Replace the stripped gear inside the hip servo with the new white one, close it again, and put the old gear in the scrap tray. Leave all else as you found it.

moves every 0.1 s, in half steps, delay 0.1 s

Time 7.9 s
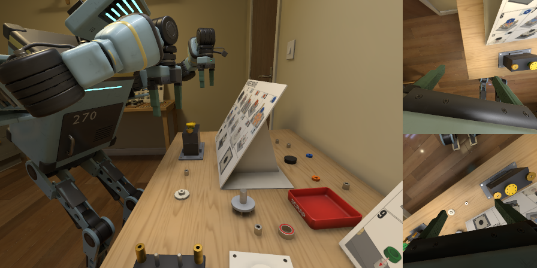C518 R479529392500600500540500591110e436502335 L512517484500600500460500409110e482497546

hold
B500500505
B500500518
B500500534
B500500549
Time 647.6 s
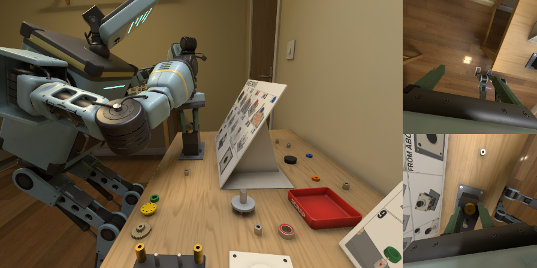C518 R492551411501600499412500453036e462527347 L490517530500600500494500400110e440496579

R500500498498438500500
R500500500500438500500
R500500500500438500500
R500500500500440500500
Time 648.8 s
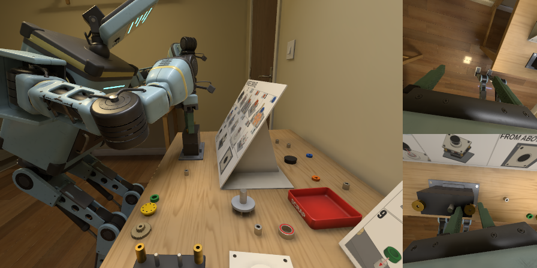C518 R493551411501600499537499407036e463523345 L490517530500600500494500400110e440496579

R500500498500440500500
R500498498500440500500
R500498500500438500500
R500500502500438500500
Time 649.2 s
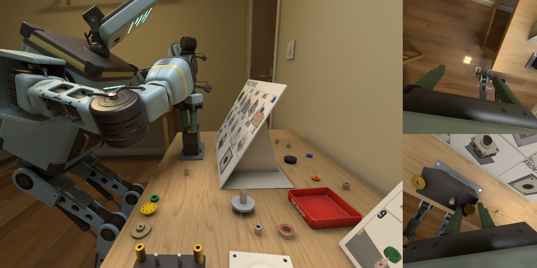C518 R493551411501600500575499433036e462521344 L490517530500600500494500400110e440496579

R500502500500438500500
R500500500500440500500
R498500500500440500500
R498500500498438500500
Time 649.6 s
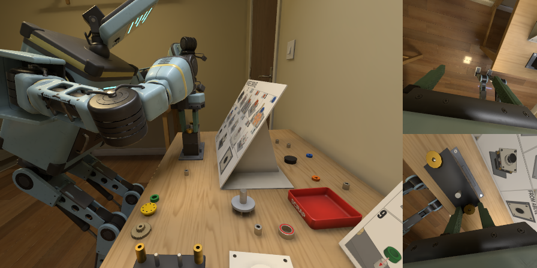C518 R493551411502600500595499468036e462521344 L490517530500600500494500400110e440496579

R500500500498438500500
R500500500500438500500
R500500500500446500500
R500500500500470500500
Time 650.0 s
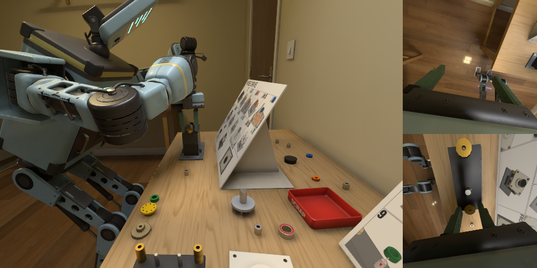C518 R492551411501600500599499515036e462520344 L490517530500600500494500400110e440496579

hold
R502500502
hold
hold
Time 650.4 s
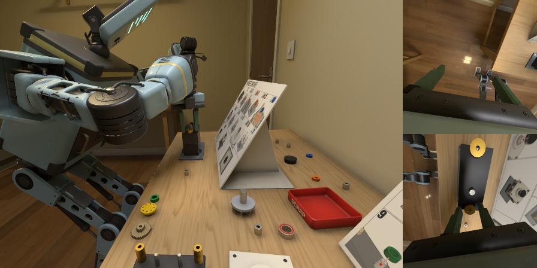C518 R492551411501600500596499528036e462520344 L490517530500600500494500400110e440496579

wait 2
R500500500500500500495
hold
R500500500500500500495
hold
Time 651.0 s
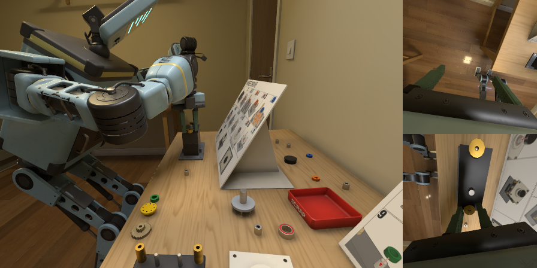C518 R493551411501600500596499528031e462520344 L490517530500600500494500400110e440496579

R500500500500500500495
hold
R500500500500500500495
hold
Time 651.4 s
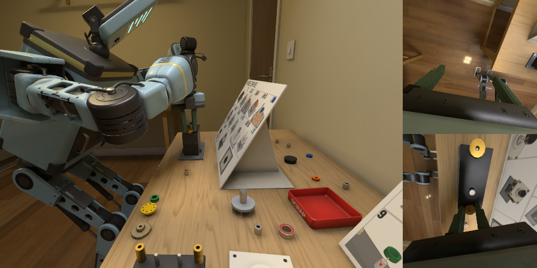C518 R492551411501600500596499528024e462520344 L489517530500600500494500400110e440496579

hold
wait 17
R502500500500510500500
R502500500500540500500
R502500500500566500500
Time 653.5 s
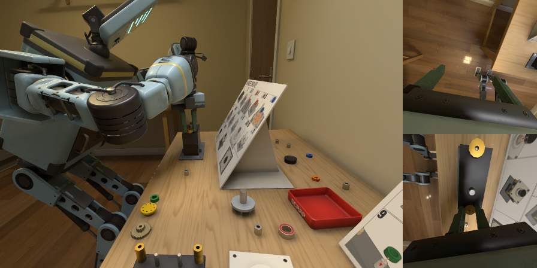C518 R492551411501600500597499525023e462520344 L489517530500600500494500400110e440496579

R500500500500578500500
R500500500502580500500
R500500500502580500500
R500500500500574500500
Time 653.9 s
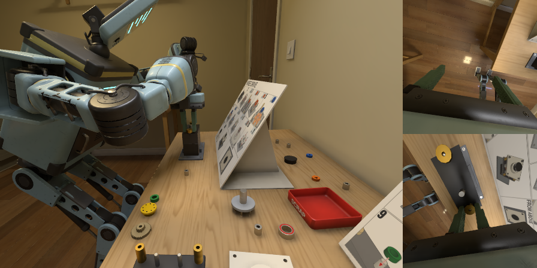C518 R492551411501600500596499472023e462521344 L490517530500600500494500400110e440496579

R500500500500554500500
R500500500500500500500
hold
hold
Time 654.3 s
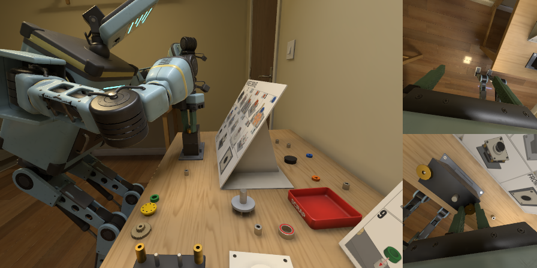C518 R492551411501600500582499443024e462522344 L490517530500600500494500400110e440496579

hold
hold
R500500500500500500515
R500500500500500500513
hold
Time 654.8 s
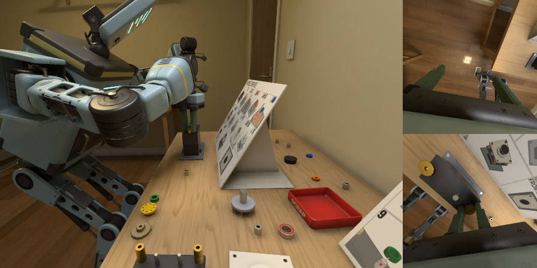C518 R492551411501600500584499446033e462522344 L490517530500600500494500400110e440496579

hold
hold
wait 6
R500500500500494500500
R500500500500472500500
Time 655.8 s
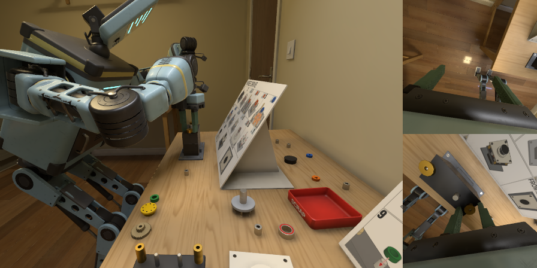C518 R492551411501600500585499447036e462522344 L490517530500600500494500400110e440496579

R500500500500450500500
R500500500500440500500
R500500500500438500500
R500500500498438500500
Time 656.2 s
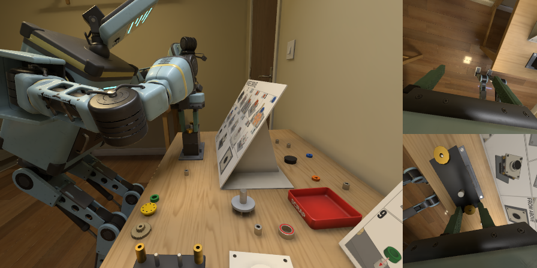C518 R492551411501600500598499481036e462521344 L490517530500600500494500400110e440496579

R500500500498438500500
R500500500500438500500
R500500498500440500500
R500500500500446500500
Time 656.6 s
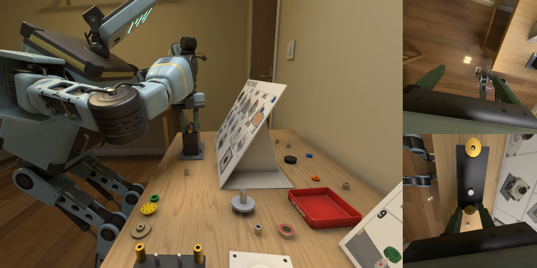C518 R492551411501600500595499533036e462520344 L490517530500600500494500400110e440496579

R500500500500466500500
hold
hold
hold
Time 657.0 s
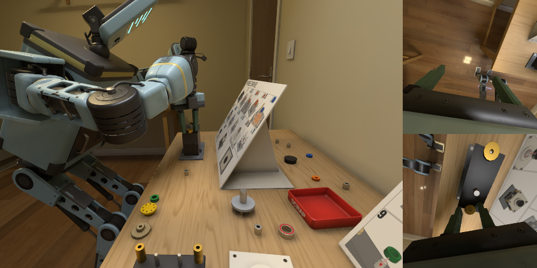C518 R492551411501600500589499547036e462520343 L490517530500600500494500400110e440496579

hold
R502500502
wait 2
R500500500500500500495
hold
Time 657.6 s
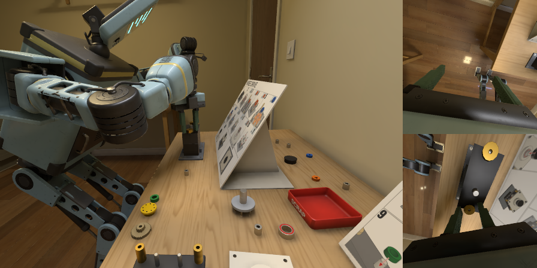C518 R493551411501600500589499546036e462520344 L490517530500600500494500400110e440496579

R500500500500500500495
R500500500500500500495
hold
R500500500500500500495
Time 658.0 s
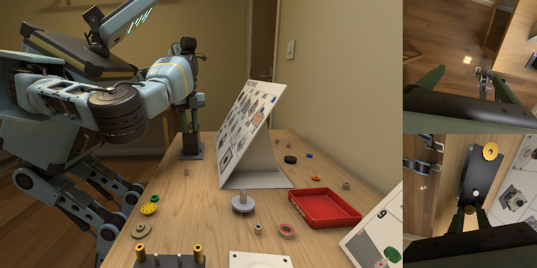C518 R493551411501600500589499546026e462520344 L490517530500600500494500400110e440496579

hold
R500500500500500500495
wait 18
R500500500500502500500
R500500500500510500500
R500500500500520500500
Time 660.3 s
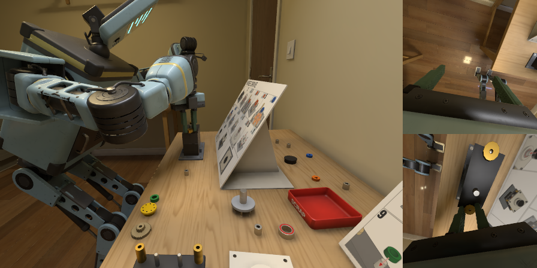C518 R492551411501600500589499546023e462520344 L490517530500600500494500400110e440496579

R500500500500522500500
R500500500500516500500
R500500500500510500500
R500500500500508500500
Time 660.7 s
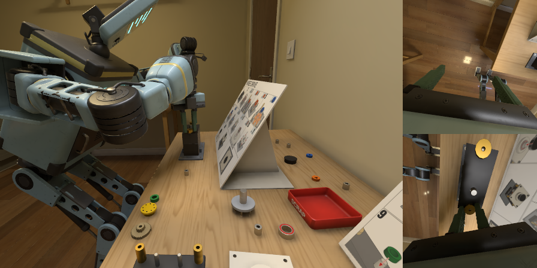C518 R492551411500600500594500535024e462520344 L490517530500600500494500400110e440496579

R500500500500510500500
R500500500500510500500
R500500500500508500500
R500500500500508500500
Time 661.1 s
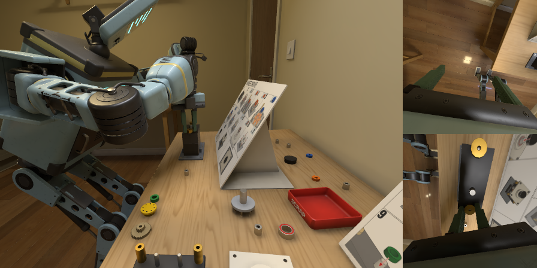C518 R492551411500600500596500529024e462520344 L490517530500600500494500400110e440496579

R500500500500508500500
R500500500500498500500
hold
hold
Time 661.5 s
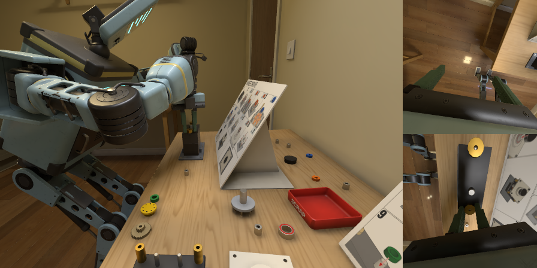C518 R492551411500600500597500526024e462520344 L490517530500600500494500400110e440496579

hold
hold
R500500500500500500515
R500500500500500500513
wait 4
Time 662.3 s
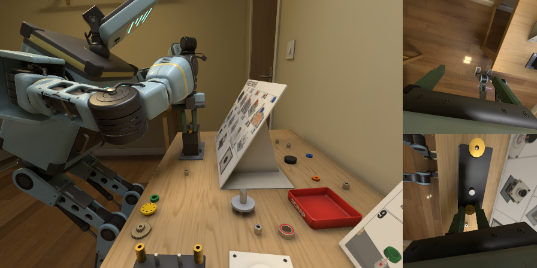C518 R492551411500600500596500527028e463520344 L490517530500600500494500400110e440496579

hold
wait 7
R500500500500496500500
R500500500500484500500
R500500500500470500500
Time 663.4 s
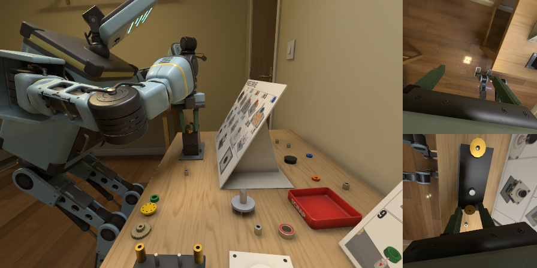C518 R492551411500600500596500530037e462520344 L490517530500600500494500400110e440496579

R500500500500468500500
R500500500500480500500
hold
hold
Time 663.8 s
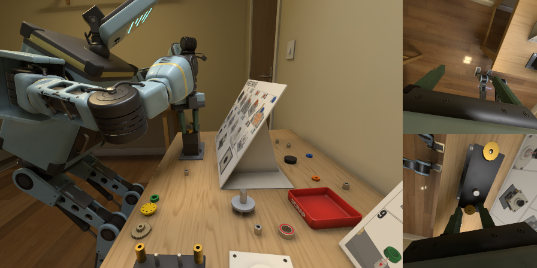C518 R492551411500600500589500546037e462520344 L490517530500600500494500400110e440496579

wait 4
R500500500500500500463
hold
hold
hold
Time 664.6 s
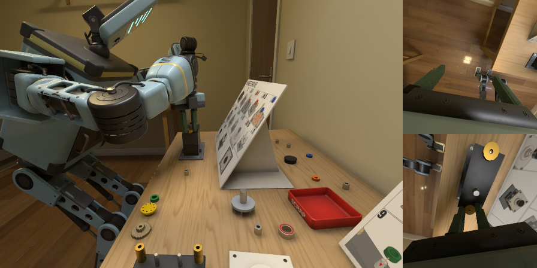C518 R492551411500600500589500546024e462520344 L490517530500600500494500400110e440496579

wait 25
R500500500500502500500
R500500500500510500500
R500500500500518500500
R500500500500498500500
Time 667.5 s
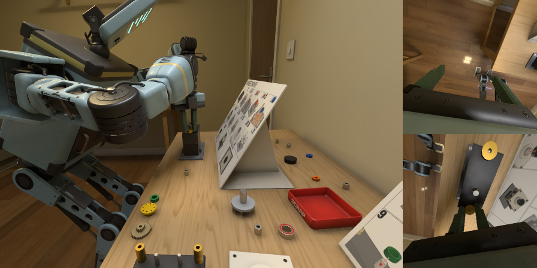C518 R492551411500600500590500543023e462520344 L490517530500600500494500400110e440496579

hold
hold
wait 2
R500500500500498500514
hold
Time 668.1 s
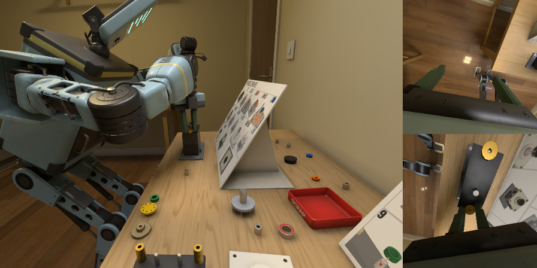C518 R492551411500600500590500544023e462520344 L490517530500600500494500400110e440496579

hold
hold
hold
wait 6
R500488500
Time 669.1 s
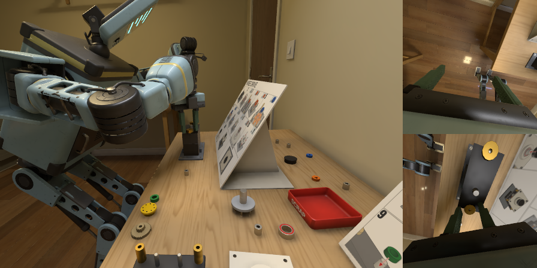C518 R492551411500600500589500545037e462520344 L490517530500600500494500400110e440496579

R500474498e504472497
R499464496e502456491
R498462490500502500500e497448486
R493472473500508500500e486448470
